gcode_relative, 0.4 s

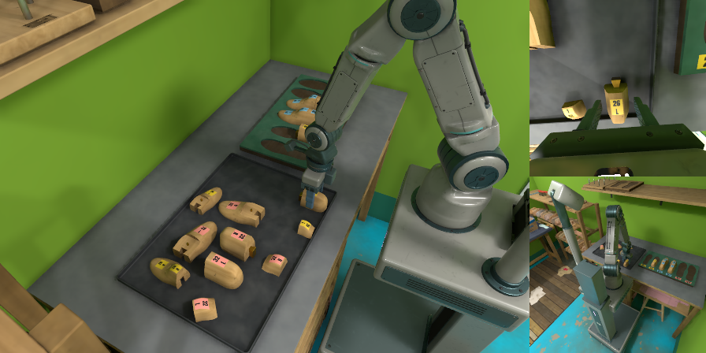R 381 54 42, 0 0 -100, -3 -100 0, 57. Base. Camera 202 727 802, 31 -63 -71, -90 -44 0

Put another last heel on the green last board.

G91 G1 X0.3 Y1.1 Z-14.2
